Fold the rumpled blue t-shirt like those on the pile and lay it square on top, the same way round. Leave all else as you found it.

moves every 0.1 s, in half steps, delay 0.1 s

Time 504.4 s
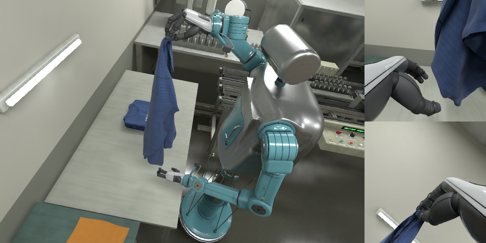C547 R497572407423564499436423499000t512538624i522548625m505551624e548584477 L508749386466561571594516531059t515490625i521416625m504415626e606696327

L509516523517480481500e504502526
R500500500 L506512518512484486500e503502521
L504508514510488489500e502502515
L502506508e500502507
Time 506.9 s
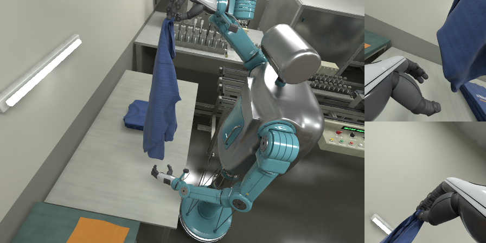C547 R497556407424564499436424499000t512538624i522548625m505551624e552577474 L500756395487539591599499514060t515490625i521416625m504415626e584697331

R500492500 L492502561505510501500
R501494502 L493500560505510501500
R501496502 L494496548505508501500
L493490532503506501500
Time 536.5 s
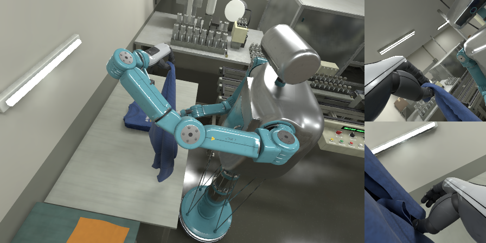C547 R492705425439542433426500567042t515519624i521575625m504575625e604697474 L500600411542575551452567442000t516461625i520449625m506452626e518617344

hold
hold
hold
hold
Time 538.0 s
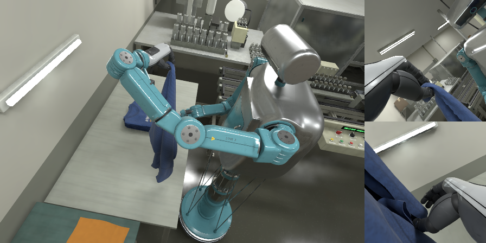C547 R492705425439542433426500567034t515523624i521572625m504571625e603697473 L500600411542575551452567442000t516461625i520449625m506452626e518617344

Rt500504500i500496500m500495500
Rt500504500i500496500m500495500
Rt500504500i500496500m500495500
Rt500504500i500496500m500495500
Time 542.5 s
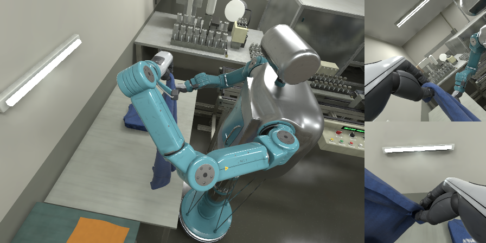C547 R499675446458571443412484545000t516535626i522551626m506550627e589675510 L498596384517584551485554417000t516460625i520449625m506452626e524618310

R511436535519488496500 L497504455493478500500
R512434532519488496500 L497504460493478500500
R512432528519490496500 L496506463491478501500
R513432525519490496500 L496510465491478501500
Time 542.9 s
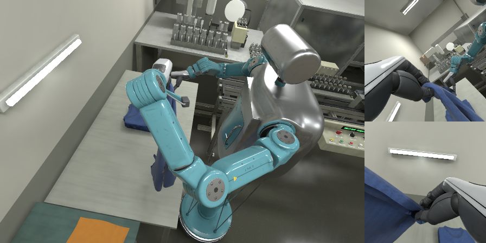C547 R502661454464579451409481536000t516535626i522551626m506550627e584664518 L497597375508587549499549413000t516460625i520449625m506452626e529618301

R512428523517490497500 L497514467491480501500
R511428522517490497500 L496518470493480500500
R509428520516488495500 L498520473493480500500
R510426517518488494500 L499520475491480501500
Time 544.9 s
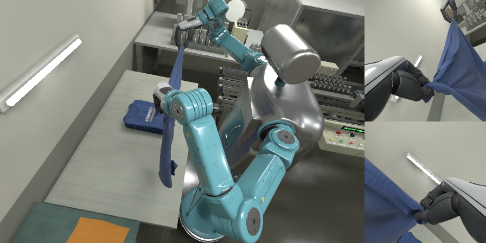C547 R510608463483597486402482499000t517535626i522551626m506550627e564615519 L495608359484595527548531418000t516460625i520448625m506452626e545618283

hold
hold
R500500500
hold
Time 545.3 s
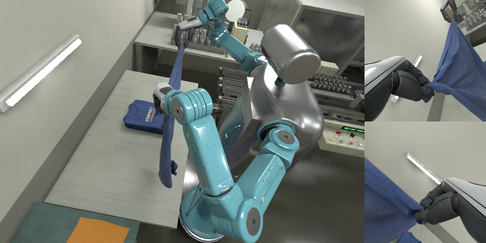C547 R510608463482597486402482499000t517535626i522551626m506550627e564615519 L495608359485595527548531418000t516460625i520448625m506452626e545618283

hold
hold
hold
hold
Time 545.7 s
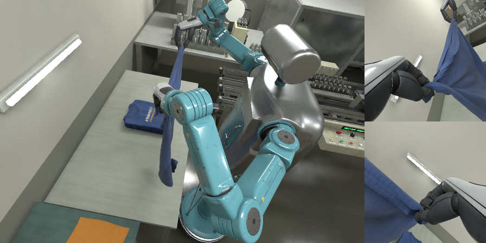C547 R510608463482597486402482499000t516535626i522551626m506550627e564615519 L495608359485595527548531418000t516460625i520448625m506452626e545618283

hold
hold
hold
hold
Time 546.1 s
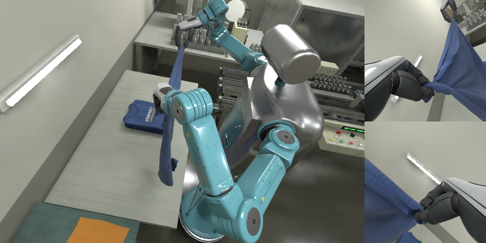C547 R510608463482597486402482499000t516535626i522551626m506550627e564615519 L495608359485595527548531418000t516460625i520448625m506452626e545618283

hold
hold
hold
hold
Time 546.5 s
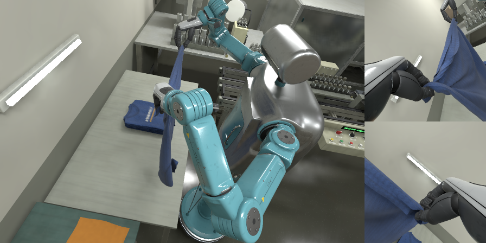C547 R510608463482597486402482499000t516535626i522551626m506550627e564615519 L495608359485595527548531418000t516460625i520448625m506452626e545618283

hold
hold
hold
hold
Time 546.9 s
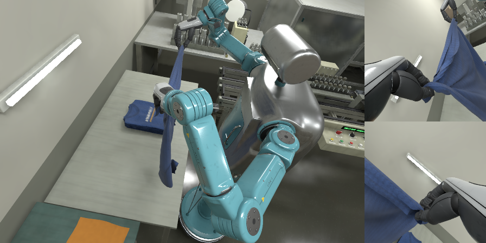C547 R510608463482597486402482499000t516535626i522551626m506550627e564615519 L495608359485595527548531418000t516460625i520448625m506452626e545618283

hold
hold
hold
hold
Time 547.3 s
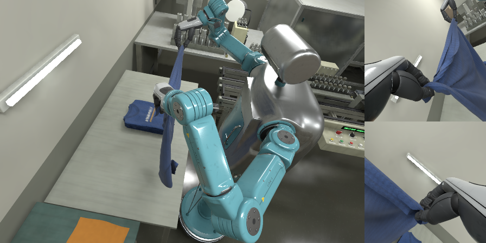C547 R510608463482597486402482499000t516535626i522551626m506550627e564615519 L495608359485595527548531418000t516460625i520448625m506452626e545618283

hold
hold
hold
hold
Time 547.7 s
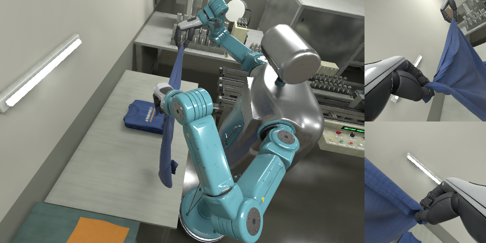C547 R510608463482597486402482499000t516535626i522551626m506550627e564615519 L495608359485595527548531418000t516460625i520448625m506452626e545618283

hold
hold
hold
hold
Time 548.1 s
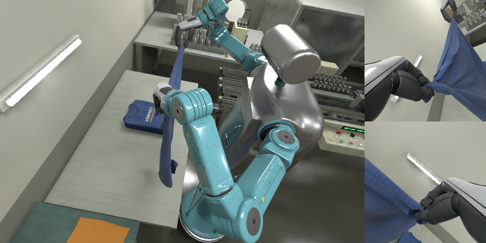C547 R510608463482597486402482499000t516535626i522551626m506550627e564615519 L495608359485595527548531418000t516460625i520448625m506452626e545618283

hold
hold
hold
hold
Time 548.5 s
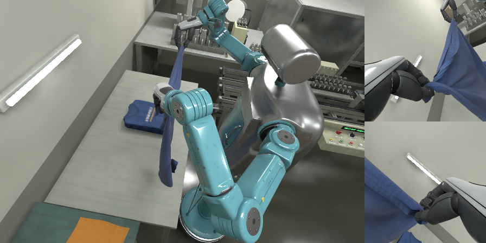C547 R510608463482597486402482499000t516535626i522551626m506550627e564615519 L495608359485595527548531418000t516460625i520448625m506452626e545618283

hold
hold
hold
hold
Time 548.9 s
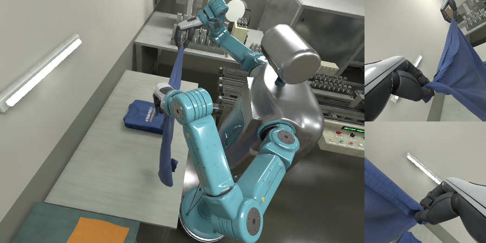C547 R510608463482597486402482499000t516535626i522551626m506550627e564615519 L495608359485595527548531418000t516460625i520448625m506452626e545618283

hold
hold
hold
hold
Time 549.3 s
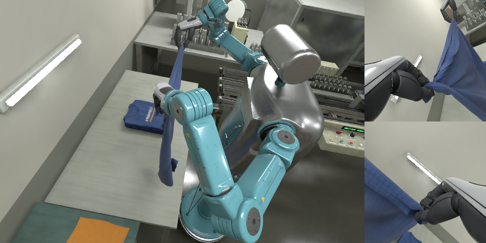C547 R510608463482597486402482499000t516535626i522551626m506550627e564615519 L495608359485595527548531418000t516460625i520448625m506452626e545618283

hold
hold
hold
hold
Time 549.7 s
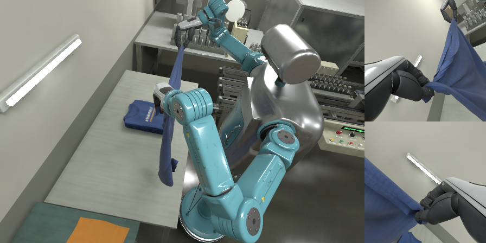C547 R510608463482597486402482499000t516535626i522551626m506550627e564615519 L495608359485595527548531418000t516460625i520448625m506452626e545618283

hold
hold
hold
hold
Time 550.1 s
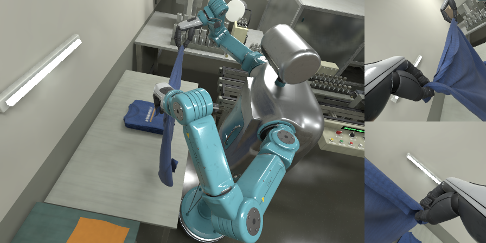C547 R510608463482597486402482499000t516535626i522551626m506550627e564615519 L495608359485595527548531418000t516460625i520448625m506452626e545618283

hold
hold
hold
hold
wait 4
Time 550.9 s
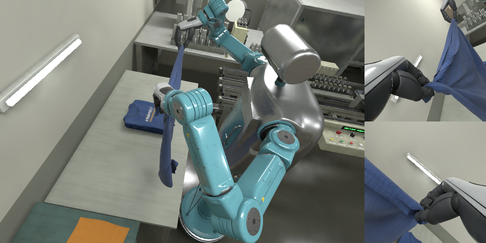C547 R510608463482597486402482499000t516535626i522551626m506550627e564615519 L495608359485595527548531418000t516460625i520448625m506452626e545618283

hold
hold
hold
hold
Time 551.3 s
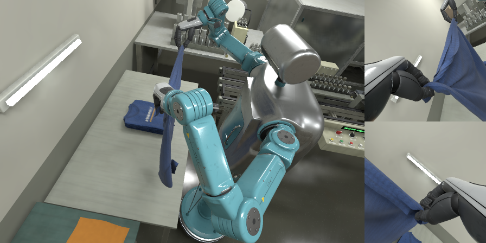C547 R510608463482597486402482499000t516535626i522551626m506550627e564615519 L495608359485595527548531418000t516460625i520448625m506452626e545618283

hold
hold
hold
hold
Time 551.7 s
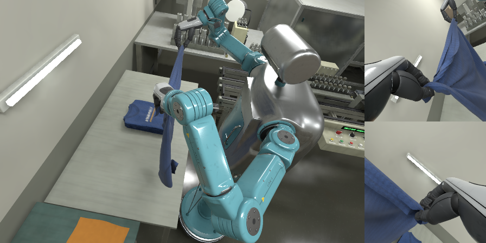C547 R510608463482597486402482499000t516535626i522551626m506550627e564615519 L495608359485595527548531418000t516460625i520448625m506452626e545618283

hold
hold
B496500500
B486500500
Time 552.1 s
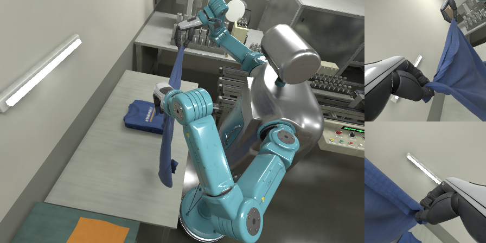C547 R510608463483597486402482499000t516535626i522551626m506550627e565615519 L495608359485595527548531418000t516460625i520448625m506452626e545618283

B472500500
B458500500
L517494497 B448500499
B443500499
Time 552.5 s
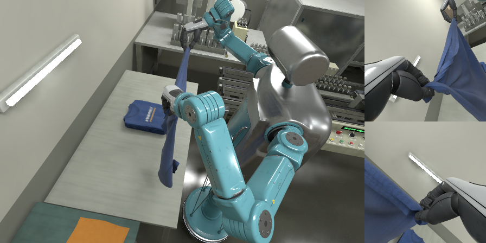C547 R523608461483597486402483499000t517535626i522551626m506550627e581615517 L508608357485595527548531418000t516460625i520448625m506452626e561618281

B441500500
B442500500
B447500499
B456500499
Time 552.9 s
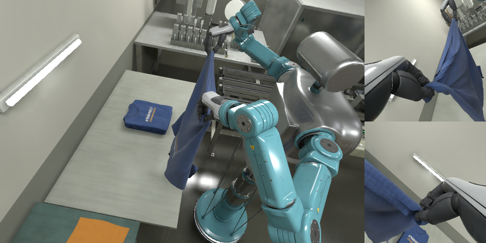C547 R550608457482597486402482499000t516535626i522551626m506550627e607615513 L534608353485595527548531418000t516460625i520448625m506452626e586618277

B467500500
B480500500
hold
hold
